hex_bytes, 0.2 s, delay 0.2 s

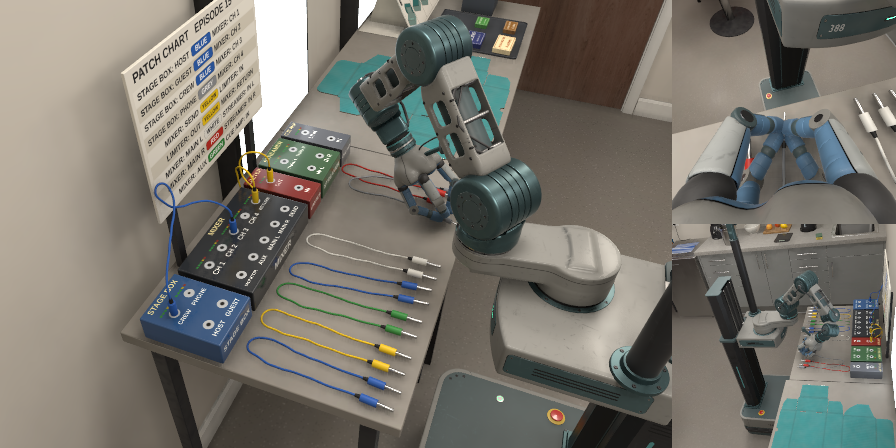R 248 873 971, 56 72 -40, -83 49 -27, 7, tips 0 -12 153, 8 0 152, 0 14 156, -14 0 155. Base. Camera 1758, 1 68 73, 100 -2 0

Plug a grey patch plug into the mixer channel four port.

8477DA7667B275D800FFF800800800800800800800800800800800800800800800
